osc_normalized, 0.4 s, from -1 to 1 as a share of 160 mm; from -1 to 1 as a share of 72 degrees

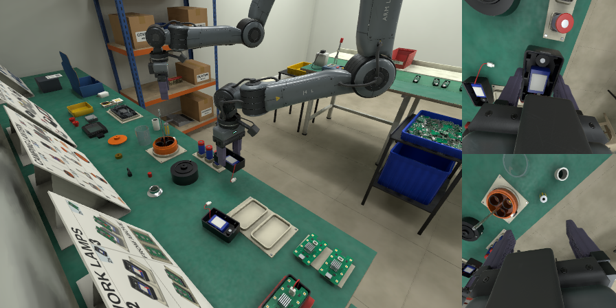R 530 -182 210, 0 0 -100, 0 -100 0, 94. L 326 167 100, 0 0 -100, -84 -55 0, 56. Base. Camera 440 815 575, -15 -81 -57, -98 18 0

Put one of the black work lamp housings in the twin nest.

[0.000, 0.000, 0.000, 0.000, 0.000, 0.000, -1.00, -0.045, 0.055, 0.061, 0.000, 0.000, 0.125, -0.11, 0.000, 0.000, 0.000]
